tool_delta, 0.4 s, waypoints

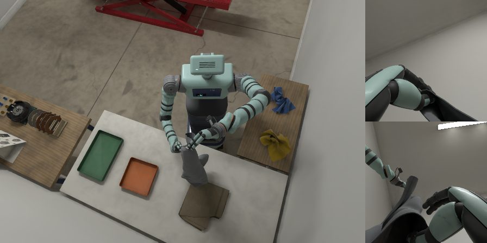R -115 1194 266, 49 -52 -69, -31 -85 43, 48, tips 13 8 105, 17 70 106, 3 67 105. L -45 777 194, -76 26 -59, 21 97 15, 0, tips 13 -37 104, 18 -42 105, 3 -36 104. Base. Camera 1580, -9 93 36, 99 10 0

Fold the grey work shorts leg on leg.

R500500500500500500487t500506500i500493500m500492500 L500500500t504469480i498522487m502509494 B500500500
